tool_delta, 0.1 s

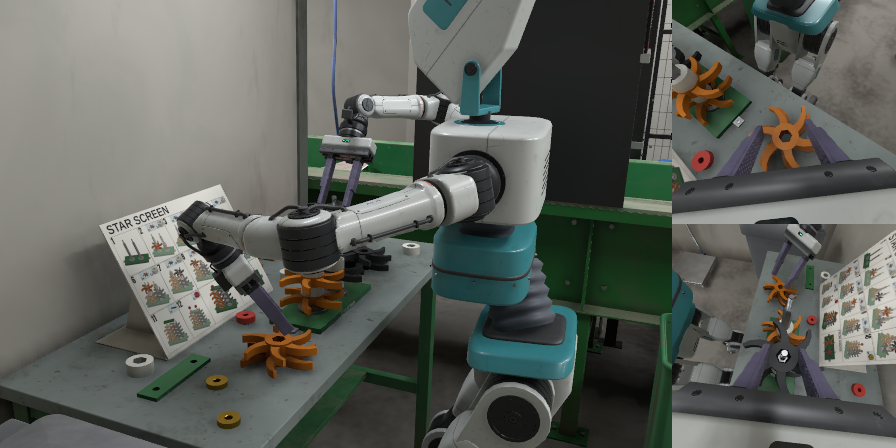R -2 384 1537, -24 82 -52, -91 0 41, 53. L -108 538 1201, 54 82 19, 34 0 -94, 76. Base. Camera 630, 0 27 96, 100 -1 0

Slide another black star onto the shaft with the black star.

R486500520500500500490 L500500500 B500500500
